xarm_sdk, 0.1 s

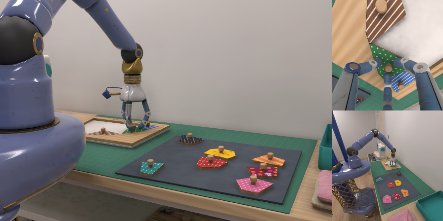R 572 41 35, 1 1 -100, 98 21 1, 30, tips 0 -22 146, 20 11 146, -20 12 146. Base. Camera -479 -627 346, 87 45 -20, 46 -89 -1
arm.set_servo_cartesian([572.3, 41.3, 35.4, 179.5, -0.3, 102.3])
arm.set_gripper_position(178)
arm.move_thumb(0.0, -22.2, 146.0)
arm.move_index(19.7, 11.4, 146.1)
arm.move_middle(-20.3, 12.0, 146.2)
base.move(0.0, 0.0, 0.0)

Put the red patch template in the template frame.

arm.set_servo_cartesian([572.3, 41.4, 35.5, 179.5, -0.3, 102.3])
arm.set_gripper_position(201)
arm.move_thumb(0.0, -24.5, 147.0)
arm.move_index(21.7, 12.4, 146.7)
arm.move_middle(-21.5, 12.6, 147.1)
base.move(0.0, 0.1, 0.0)
